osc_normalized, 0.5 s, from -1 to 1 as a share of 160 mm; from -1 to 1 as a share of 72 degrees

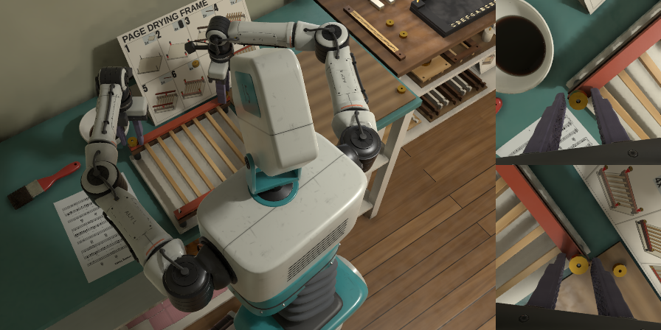R 557 -252 105, 1 0 -100, 62 -79 1, 38. L 599 54 107, 0 0 -100, -65 -76 0, 38. Base. Camera -356 416 1438, 42 -35 -84, -66 -75 -2

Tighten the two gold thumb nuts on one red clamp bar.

[-0.001, -0.002, 0.000, -0.006, 0.004, 0.819, 0.40, -0.001, 0.002, 0.000, -0.001, 0.000, 0.818, 0.40, 0.000, 0.000, 0.000]
